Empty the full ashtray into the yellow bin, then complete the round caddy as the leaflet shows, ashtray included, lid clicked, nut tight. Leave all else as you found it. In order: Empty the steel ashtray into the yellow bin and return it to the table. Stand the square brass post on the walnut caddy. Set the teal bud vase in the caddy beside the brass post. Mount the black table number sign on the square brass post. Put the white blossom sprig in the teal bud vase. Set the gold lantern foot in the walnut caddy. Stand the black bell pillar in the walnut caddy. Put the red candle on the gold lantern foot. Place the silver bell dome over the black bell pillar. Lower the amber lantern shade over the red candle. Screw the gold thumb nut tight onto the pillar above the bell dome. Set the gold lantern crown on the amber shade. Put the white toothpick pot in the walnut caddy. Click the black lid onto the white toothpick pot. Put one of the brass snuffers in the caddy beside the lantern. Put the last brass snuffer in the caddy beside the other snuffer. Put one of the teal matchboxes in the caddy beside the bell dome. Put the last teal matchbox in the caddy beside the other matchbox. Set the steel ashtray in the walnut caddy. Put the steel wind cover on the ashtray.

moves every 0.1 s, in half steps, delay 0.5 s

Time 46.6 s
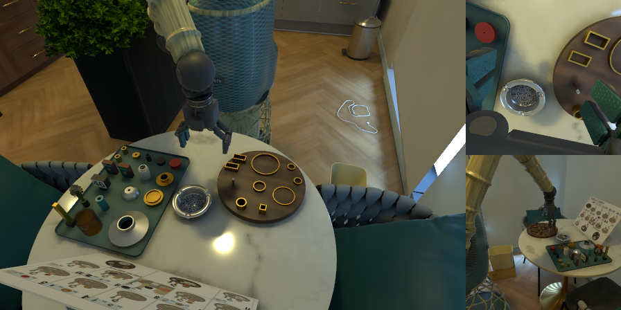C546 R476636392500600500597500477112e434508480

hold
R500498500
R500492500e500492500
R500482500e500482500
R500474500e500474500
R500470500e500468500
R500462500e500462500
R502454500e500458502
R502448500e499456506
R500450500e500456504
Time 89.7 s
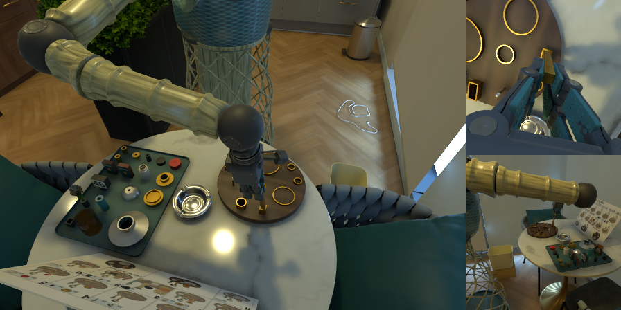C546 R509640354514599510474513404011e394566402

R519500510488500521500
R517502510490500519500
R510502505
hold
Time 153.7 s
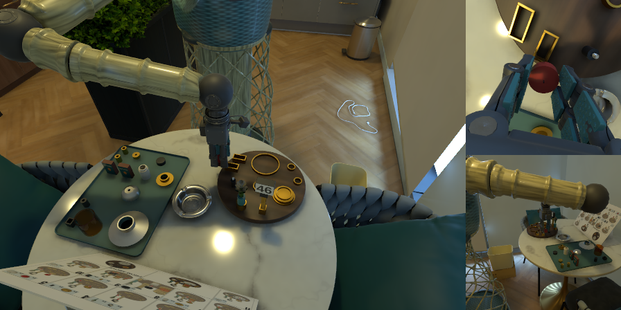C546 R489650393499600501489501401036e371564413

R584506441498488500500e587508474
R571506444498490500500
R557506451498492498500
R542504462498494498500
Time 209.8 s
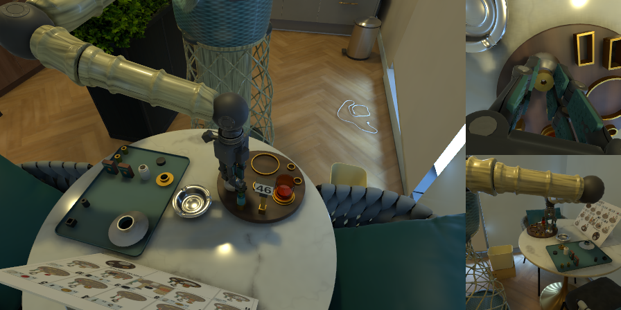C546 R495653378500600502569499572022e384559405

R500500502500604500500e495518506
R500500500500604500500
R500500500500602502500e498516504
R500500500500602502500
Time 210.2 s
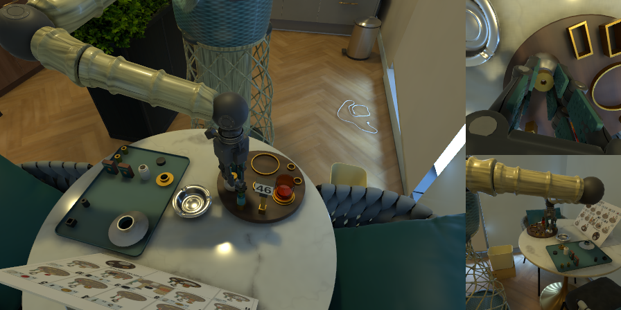C546 R495653378500600501587499549021e384560405

R502500500502602502500e495520506
R500500500502602500500
R500500500500602500500e497518506
R500500500500604502500
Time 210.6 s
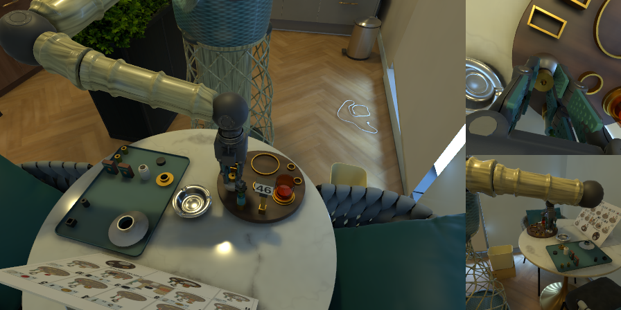C546 R495653378500600501597500474021e383563406

R500500500500604502500e500516504
R500500500500602502500
R500500500500604502500e499522506
R500500500500602502500
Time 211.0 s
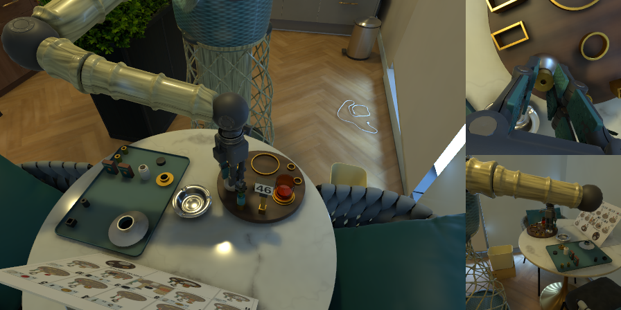C546 R495653378500600502552501415021e382567407

R500500500500602500500e497522508
R500500500500604500500
R500500500500602502500e499520506
R500500500500602502500
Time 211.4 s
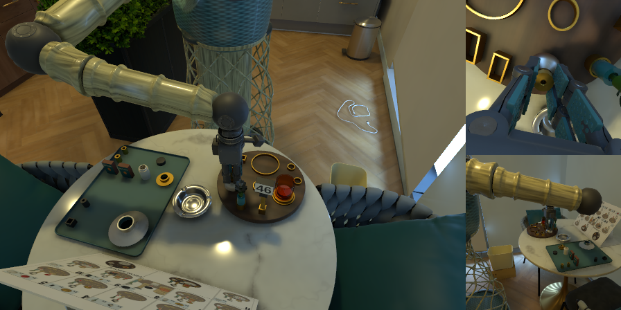C546 R495653378500600501468501405021e382572409

R500500500500604502500e497522508
R500500500500602502500
R500500500500602502500
R500500500500604502500e499522508
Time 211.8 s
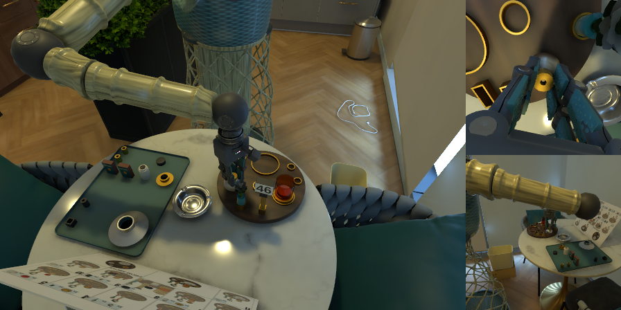C546 R495653378500600501411501454021e381576410

R500500500500604502500
R500500500500602500500e501524508
R500500500502602500500
R500500502502598502500e501524508
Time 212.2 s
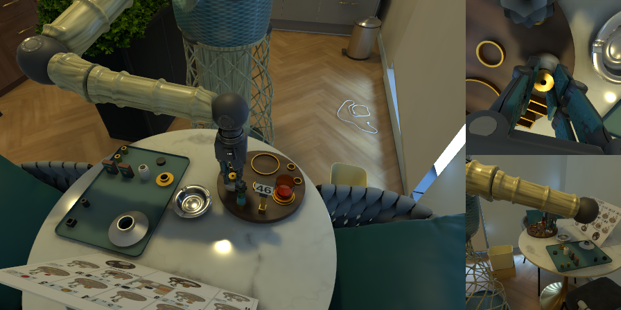C546 R495653378500600501404500529021e381580412

R500500502500564502500
R500500502500524500500
R500500502500504500500
hold
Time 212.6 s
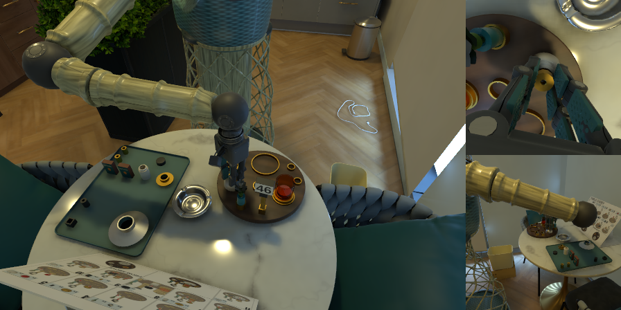C546 R495653378501600501452499588021e381585414

R500500500500500500510
hold
hold
hold
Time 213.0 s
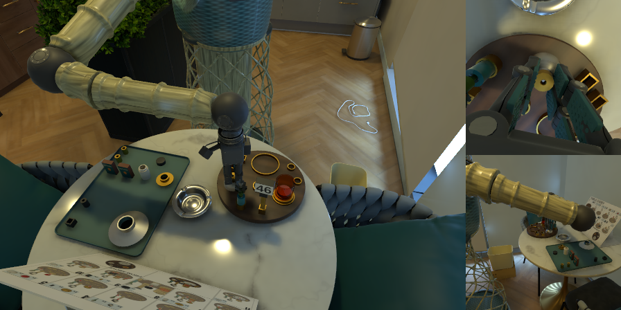C546 R495653378501600501489499599021e381587414

hold
hold
R502498502500494500500
R502498502500458500500
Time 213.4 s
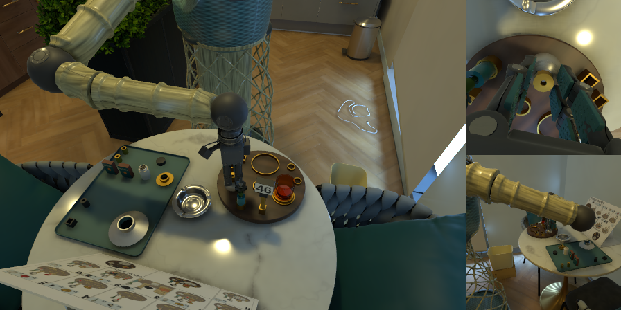C546 R495653378501600501489499599032e381587414

R500500500500418500500e503482492
R500500500500400500500
R500500500500398500500e501480492
R500498500500400498500
R502498500500400498500
R502498500500398498500e499480494
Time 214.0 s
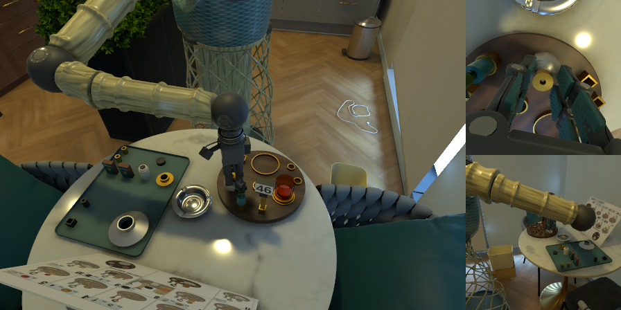C546 R495653378500600501468499595032e381585413

R500498500500398498500
R500500502500398500500e501482494
R500498500498398500500
R502500500500400498500e501482494
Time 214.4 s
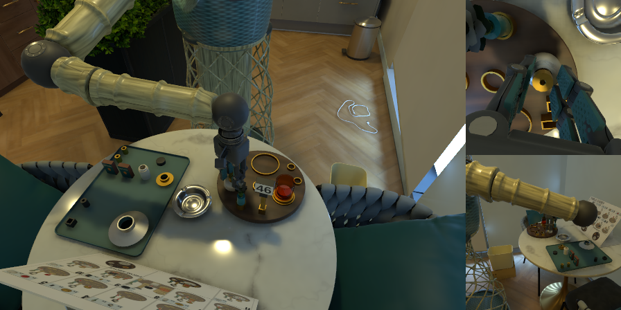C546 R495653378500600502416499555032e381581412

R502500500500398498500
R500500500500400498500e503484494
R500498500500398500500
R500498500500398500500e503484494
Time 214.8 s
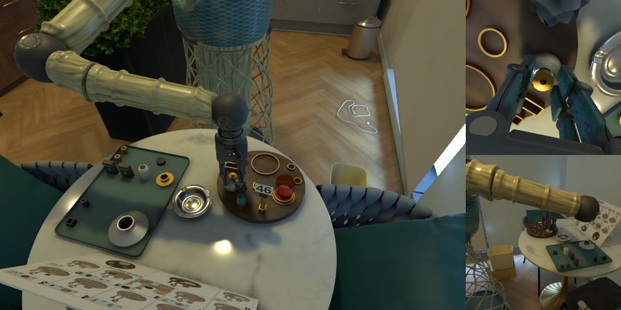C546 R495653378500600501404500472032e381576410

R502498500500398498500
R500500502500398498500e500484496
R500498500500398498500
R500500500500398500500e500484496
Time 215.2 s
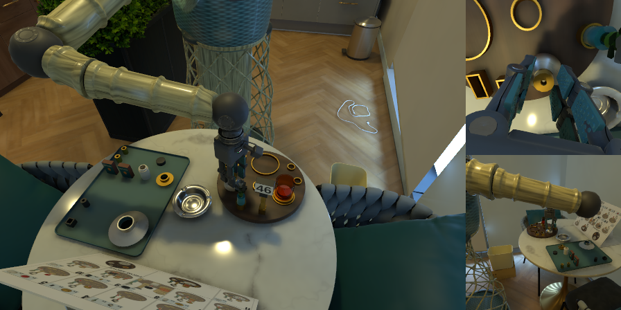C546 R495653378500600502450502414032e382571409

R502500500498398500500
R502500500500398498500e502486496
R500498500500400498500
R500498500500398500500e502488496
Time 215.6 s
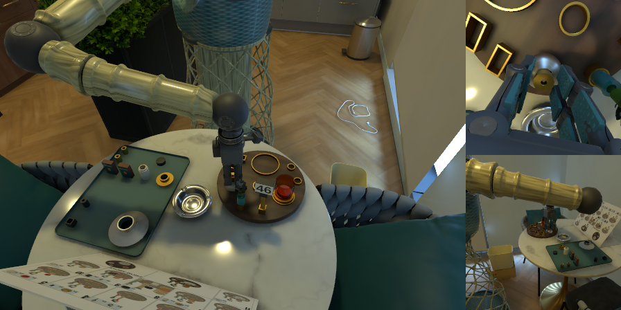C546 R495653378500600501514501401032e382569408

R502498500500398500500
R502500500500398500500
R500500500500398498500e502484496
R500500502500400498500
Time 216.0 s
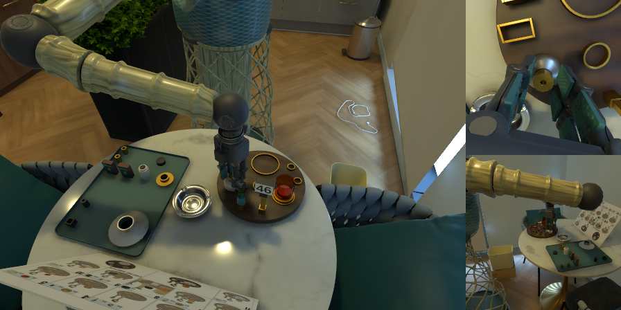C546 R495653378500600502584501446032e382564407

R500500500500428500500
R500500500500470500500
hold
hold
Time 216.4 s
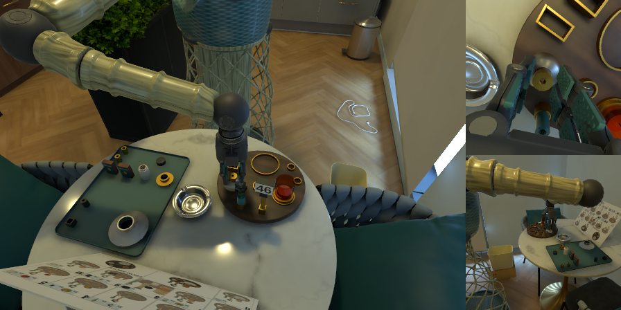C546 R495653378500600502598500520032e384561406

R500500500500500500485
hold
hold
hold
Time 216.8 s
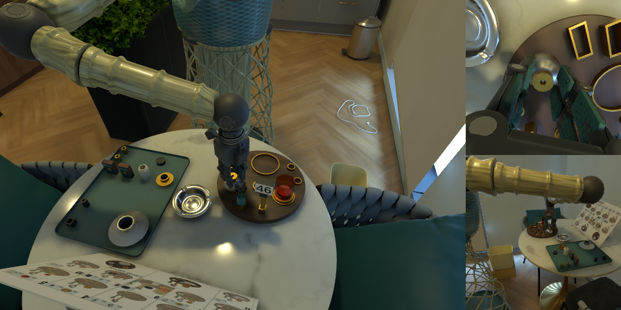C546 R495653378500600502582499558032e384559405

hold
hold
R500498500500502500490
R500498502500532500500e496510504
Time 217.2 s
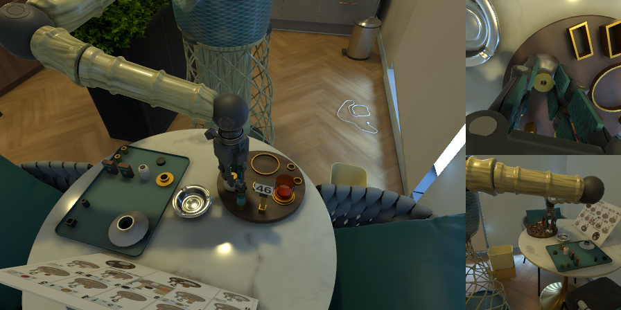C546 R495653378500600502581499558023e384559405

R500498502500572502500
R500498502500594502500e498516504
R502498500500602502500
R502498500500602502500e498516504
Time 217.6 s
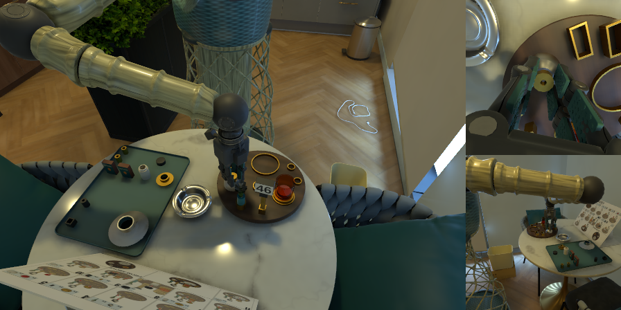C546 R495653378500600502582499558023e384559405

R502498500500604502500
R500498500500602502500e495518506
R500498500502602500500
R500498500502602500500
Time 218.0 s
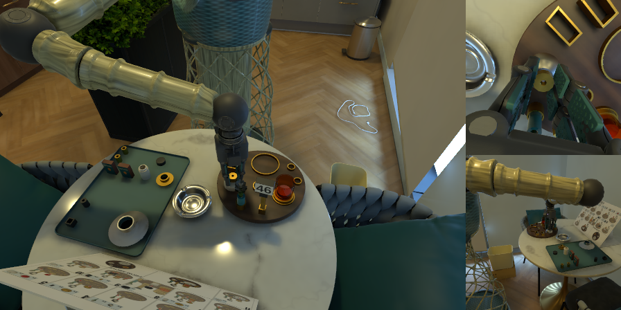C546 R495653378500600501600500498023e383562406

R500498500500604502500e498514504
R500498500500602502500
R500498500502602502500e497520506
R500498500502604500500
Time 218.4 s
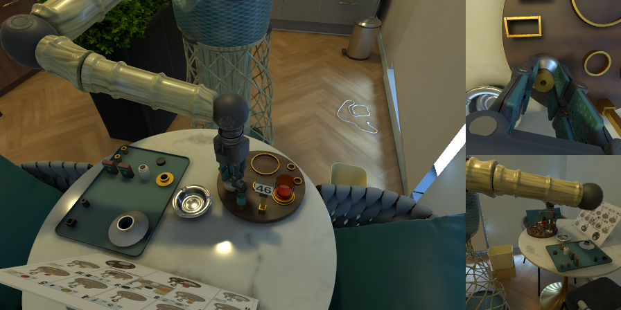C546 R495653378500600501577501436023e383565407

R500498502500604500500e499520506
R500498502500602502500
R500498502502602502500e499520506
R502498502502604502500
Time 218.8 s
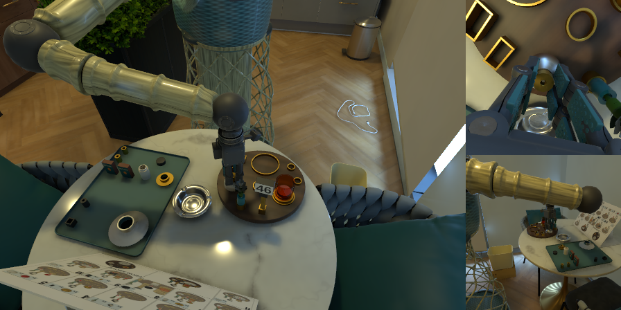C546 R495653378500600501501501400023e382569408

R500498502500600500500e499518506
R500498502500572500500
R500498502500532500500
hold
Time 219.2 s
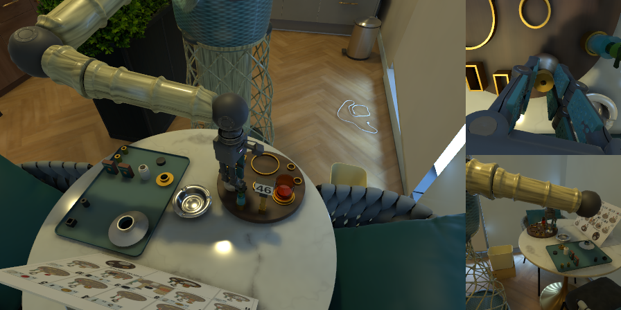C546 R495653378500600501430501428022e381574409

hold
R500500502
R500502502500504500500
R500504502500530500500
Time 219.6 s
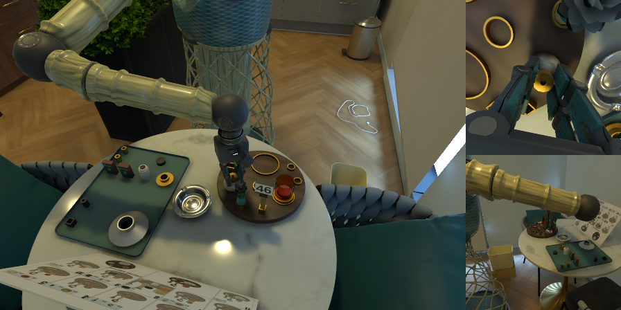C546 R495653378500600501404501472022e381576410

R500504502500556502500e502516504
R500504502500570502500
R500504502502570500500
R500502502502546500500
hold
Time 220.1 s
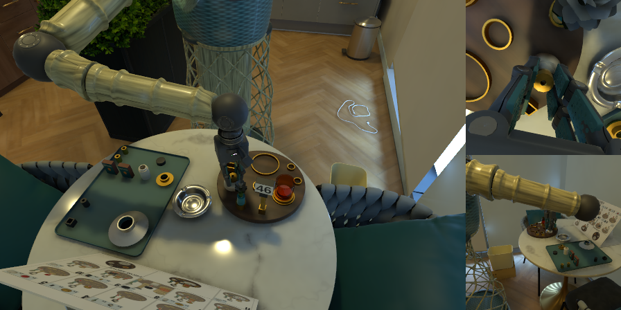C546 R495653378501600501402501481022e381576411

R500502500
hold
R500502500500502500500
R500502500500520500500e500512504
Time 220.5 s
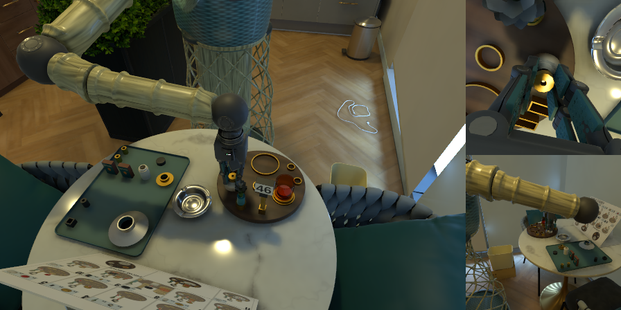C546 R495654378500600502403500524023e381579411

R500502500500536500500
R500502500500526500500
hold
hold
hold
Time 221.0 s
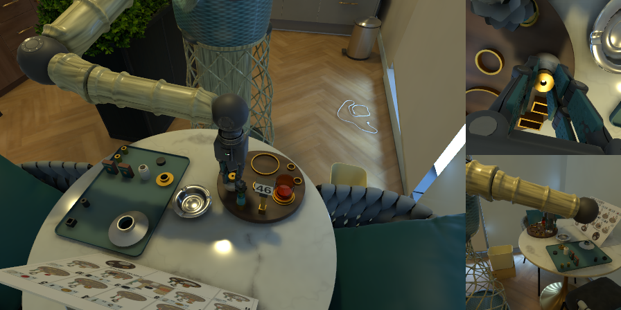C546 R495654378500600502404500528022e381580412

hold
R500502502500504502500
R500502502500526502500
R500502502500544500500
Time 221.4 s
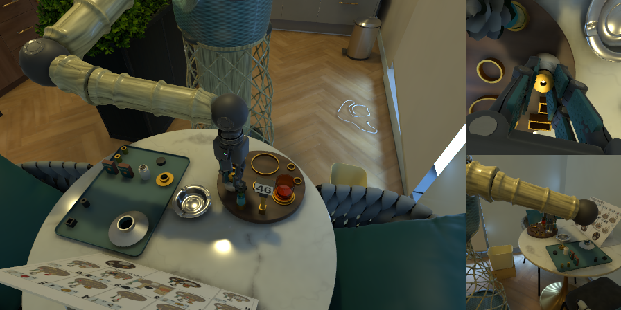C546 R495654378501600501409500542021e381581412

R500500502500534500500
hold
hold
R500500500500500500511
hold
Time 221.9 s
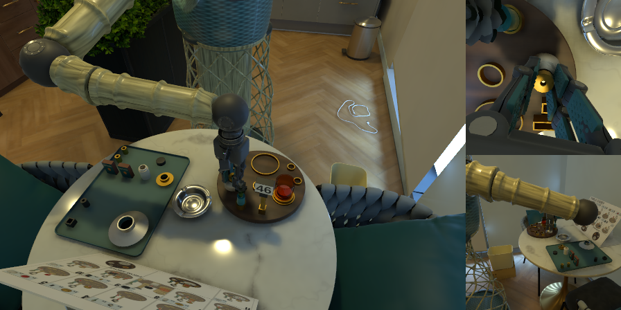C546 R495654378500600501418500557021e381581412

hold
hold
R502498502
R502484502e500500500
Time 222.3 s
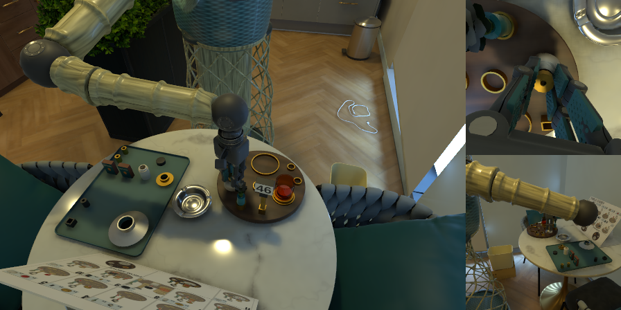C546 R495654378500600501421500562026e381581412

R500468500e498494500
R496450500e492478497
R486442503500498500500e484472501
R453466508500490500500e458478518
R420500515500482500509e432486538
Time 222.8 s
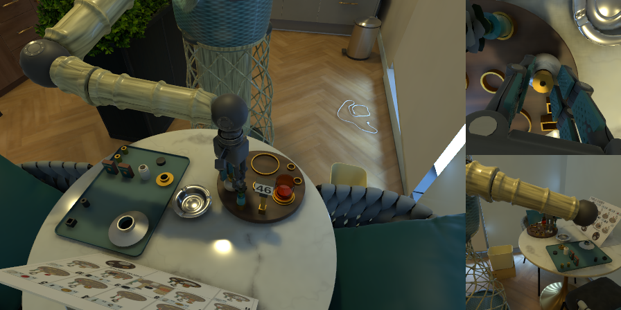C546 R495653378500600501421500562032e381581412

R402524517502480500500e421490549
R402530517502480500500e423488553
R406532517500480500500e427488555
R406532517500480500500e428486558
